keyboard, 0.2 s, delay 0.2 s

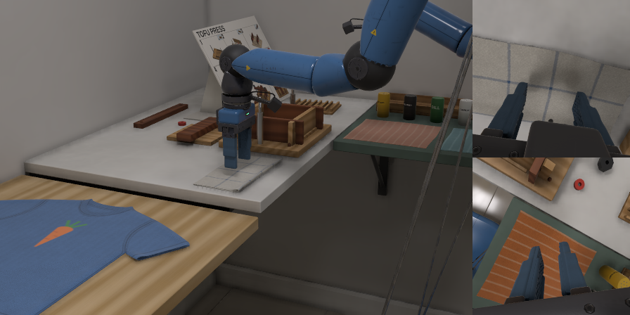R 337 354 1702, -22 96 20, -22 -25 94, 22. L -3 472 1411, 0 100 0, 44 0 90, 60. Base. Camera 506, 0 32 95, 100 1 0

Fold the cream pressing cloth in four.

L> d1 f5
